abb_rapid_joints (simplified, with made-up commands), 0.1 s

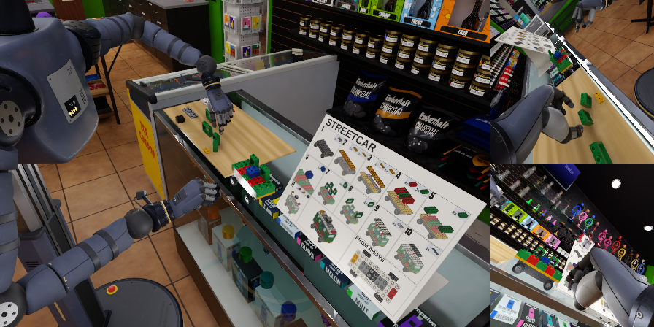R joints 0 36 -52 113 -91 -32 112, 456 -48 73, 78 37 -50, 45 22 86, 0, tips 21 44 80, 18 47 124, 6 43 74, -10 40 66, -22 39 60. L joints 70 81 -92 107 110 -42 -53, 438 332 74, 0 0 -100, -46 89 0, 25, tips 15 -19 124, 15 -74 126, 6 -43 74, -10 -40 66, -22 -39 59. Torso joints 865. Base. Camera 511 -748 674, 2 82 -58, 100 -3 0
T_ROB_R: MoveAbsJ [-0.2,35.5,-51.7,113.5,-91.1,-32.3,111.6], v10, fine, tool0;
T_ROB_R: g_MoveTo 0.0;
T_ROB_R: Set_thumb [20.9,43.8,80.3];
T_ROB_R: Set_index [17.6,47.3,124.4];
T_ROB_R: Set_middle [5.7,43.2,74.5];
T_ROB_R: Set_ring [-10.2,40.0,65.9];
T_ROB_R: Set_little [-22.4,39.1,59.8];
T_ROB_L: MoveAbsJ [69.7,80.8,-92.3,106.6,110.4,-42.2,-52.5], v10, fine, tool0;
T_ROB_L: g_MoveTo 24.7;
T_ROB_L: Set_thumb [15.1,-19.2,124.3];
T_ROB_L: Set_index [15.0,-74.4,125.6];
T_ROB_L: Set_middle [6.3,-43.4,73.8];
T_ROB_L: Set_ring [-9.7,-40.5,66.0];
T_ROB_L: Set_little [-21.5,-39.3,59.3];
Set_torso [864.6];
Set_base [0.0,0.0,0.0];

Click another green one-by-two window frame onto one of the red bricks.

T_ROB_R: Set_thumb [21.1,44.7,79.9];
T_ROB_R: Set_index [17.1,47.3,124.3];
T_ROB_R: Set_middle [5.7,43.2,74.4];
T_ROB_R: Set_ring [-10.2,40.1,65.6];
T_ROB_R: Set_little [-22.3,39.1,59.8];
T_ROB_L: MoveAbsJ [67.5,79.5,-92.9,105.0,110.8,-39.9,-54.4], v150, fine, tool0;
T_ROB_L: g_MoveTo 25.1;
T_ROB_L: Set_thumb [15.2,-18.8,124.3];
T_ROB_L: Set_index [14.8,-74.6,125.6];
T_ROB_L: Set_middle [6.2,-43.5,74.0];
T_ROB_L: Set_ring [-9.7,-40.5,66.2];
T_ROB_L: Set_little [-21.4,-39.6,59.2];
Set_base [0.1,0.0,0.0];
